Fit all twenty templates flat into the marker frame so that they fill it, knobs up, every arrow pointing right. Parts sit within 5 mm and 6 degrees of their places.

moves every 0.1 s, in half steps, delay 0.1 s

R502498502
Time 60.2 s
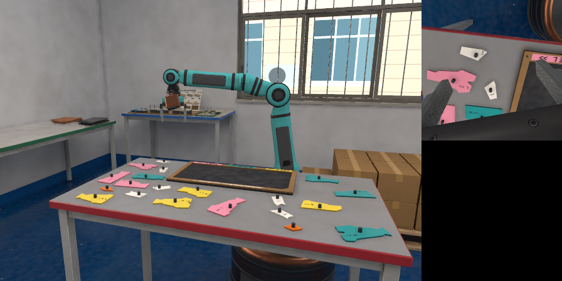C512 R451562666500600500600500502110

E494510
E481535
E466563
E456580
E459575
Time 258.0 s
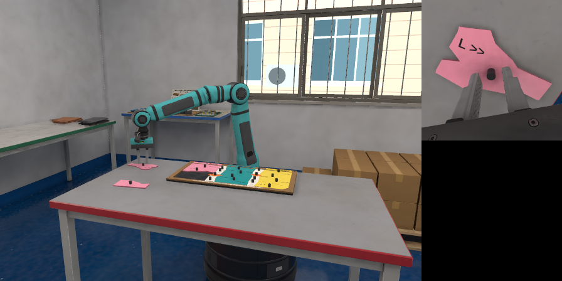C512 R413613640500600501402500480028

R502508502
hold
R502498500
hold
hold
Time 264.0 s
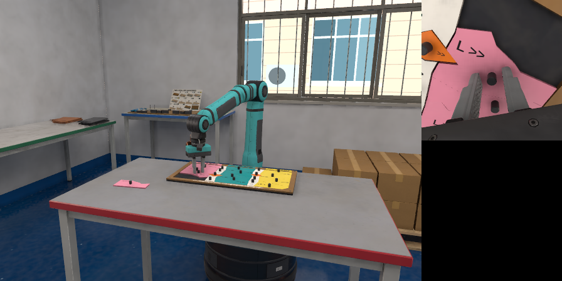C512 R486613603500600500406500466028

R489454496
R472462490
R435470473
R398474457
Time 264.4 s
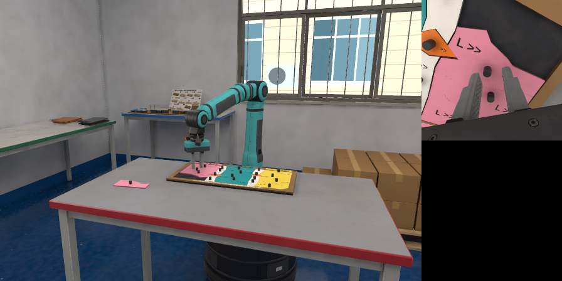C512 R484607602500600500406500466028

R365478443500498500500
R346484437
R337490433
R335494432499498502500
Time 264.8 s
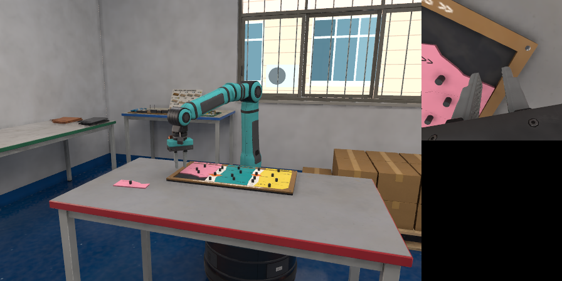C512 R463604593501600500406501466028

R336498431
R338502432499498502500
R345506436499498502500
R356510440
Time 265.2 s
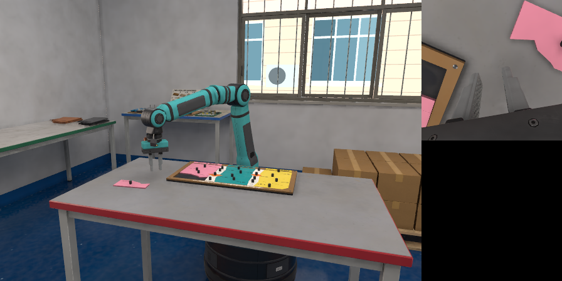C512 R437604582501600500406501465028

R380512450499498502500
R406514460
R437512474
R463510485
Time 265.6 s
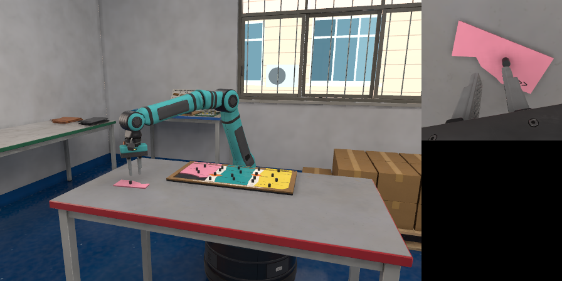C512 R417606574501600501407501464028

R483506493
hold
hold
hold
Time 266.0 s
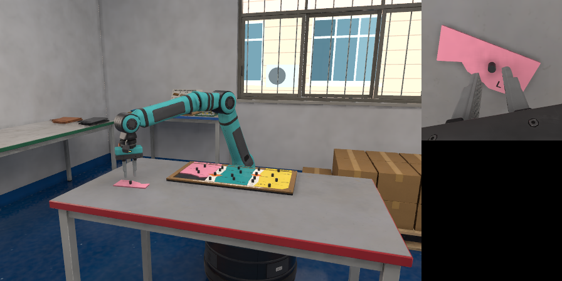C512 R414607572500600500407500464028

R502518501
R502538501
R502546501
R502538501
R502522501
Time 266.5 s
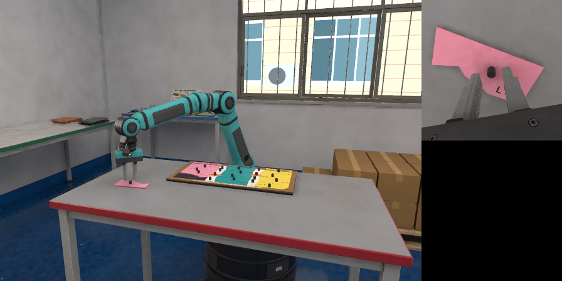C512 R413612572500600500407500464028

hold
hold
hold
hold
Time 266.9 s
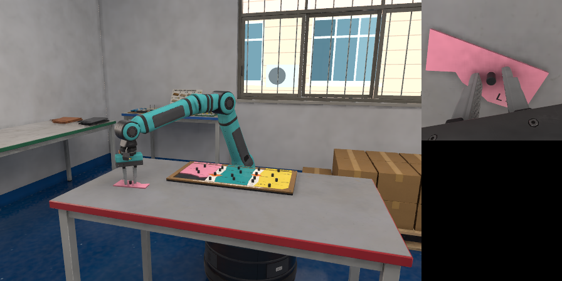C512 R413615572500600500407500464028

R502496501500500500472
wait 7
R504496501
hold
hold
R502466501
